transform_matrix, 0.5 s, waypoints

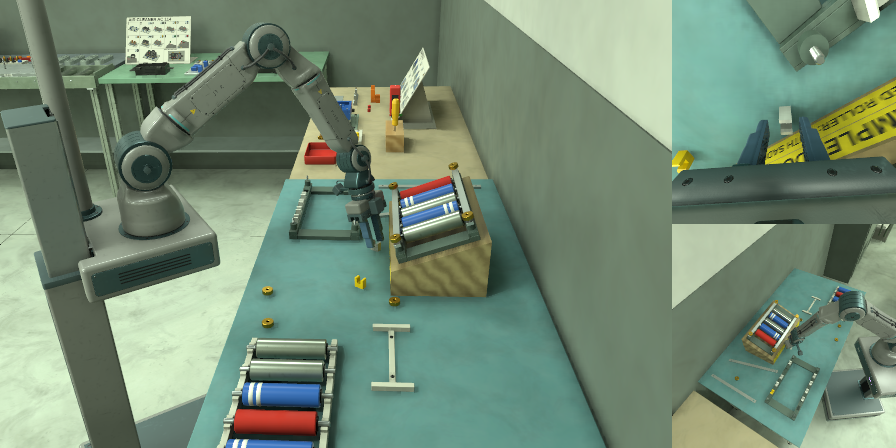R 576 -173 882, 11 -27 -96, 93 37 0, 34. Base. Camera -189 -1313 1637, 44 77 -46, 86 -51 -3
matrix: -0.353 0.930 0.107 0.576 0.888 0.368 -0.274 -0.173 -0.294 -0.002 -0.956 0.882; gripper: 0.034
base: 0.000 0.000 0.000

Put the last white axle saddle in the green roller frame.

matrix: -0.348 0.931 0.107 0.576 0.890 0.364 -0.275 -0.173 -0.295 -0.001 -0.956 0.877
